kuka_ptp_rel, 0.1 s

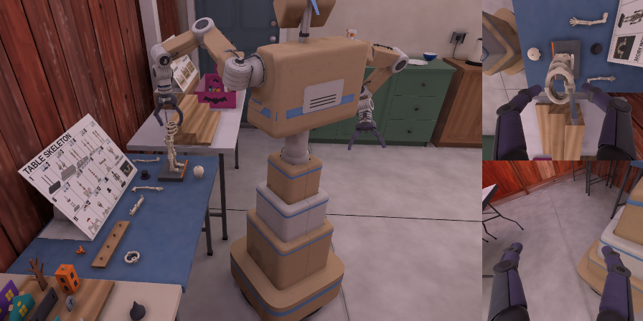R joints -30 82 -39 118 -61 15 72, -112 -325 163, -65 56 -51, 74 62 -26, 126, tips 0 -74 146, 0 74 147. L joints 111 -8 117 98 64 18 59, 375 436 270, -2 -1 -100, 54 84 -2, 65, tips 0 39 146, 0 -42 147. Torso joints 546. Base. Camera -928 819 881, 74 -43 -53, -51 -86 -1

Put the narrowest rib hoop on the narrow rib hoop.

L: GRIP(67.3)
L: SET_index({index_x 0.0, index_y 0.9, index_z 0.1})
